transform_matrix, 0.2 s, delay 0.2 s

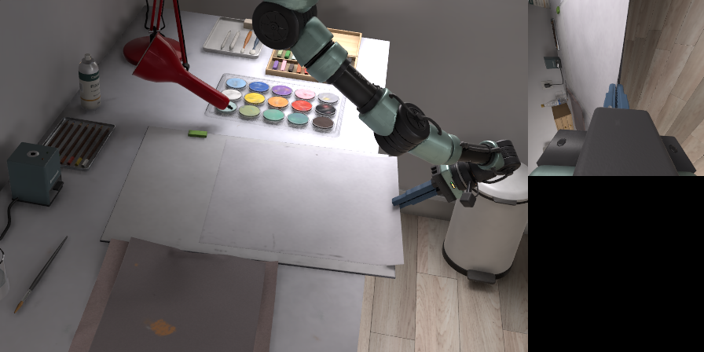R -213 127 20, 60 -51 -62, -46 40 -79, 2. Camera 860 1009 1044, -50 -64 -59, -82 57 8
matrix: -0.651 -0.465 0.601 -0.213 -0.759 0.403 -0.511 0.127 -0.005 -0.788 -0.615 0.020; gripper: 0.002

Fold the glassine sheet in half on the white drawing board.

matrix: -0.651 -0.536 0.537 -0.209 -0.759 0.462 -0.459 0.124 -0.002 -0.707 -0.708 0.028; gripper: 0.000
